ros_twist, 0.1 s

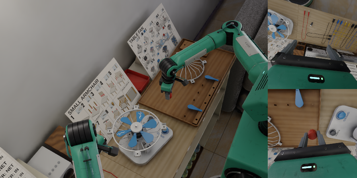R 529 -253 142, 0 0 -100, -12 99 0, 33. L 537 334 428, 0 0 -100, 0 100 0, 110. Base. Camera 140 598 1322, 37 -53 -76, -87 -47 -10

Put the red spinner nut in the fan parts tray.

right_twist: {linear: {x: -0.010, y: -0.082, z: -0.144}, angular: {x: 0.00, y: 0.01, z: -0.37}}
right_gripper: {position: 0.000}
left_twist: {linear: {x: 0.000, y: -0.004, z: 0.001}, angular: {x: 0.00, y: 0.00, z: 0.00}}
left_gripper: {position: 0.110}
cmd_vel: {linear: {x: 0.000, y: 0.000}, angular: {z: 0.00}}
